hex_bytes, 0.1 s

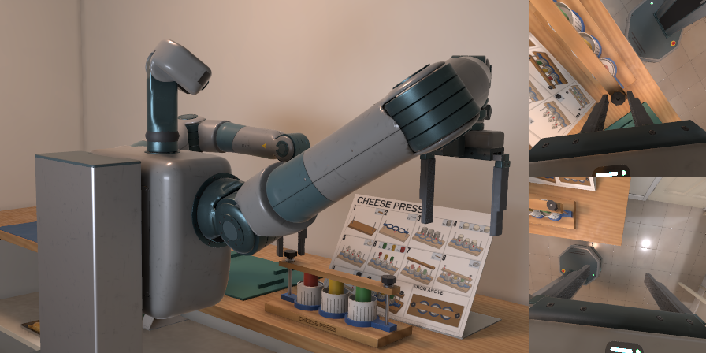R 351 262 1313, 0 100 0, 70 0 -72, 128. L 69 442 1831, 0 100 0, -96 0 -26, 44. Base. Camera 592, 0 14 99, 100 -1 0

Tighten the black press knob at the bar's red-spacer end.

800800800800800800000800800800800800800A72800800800
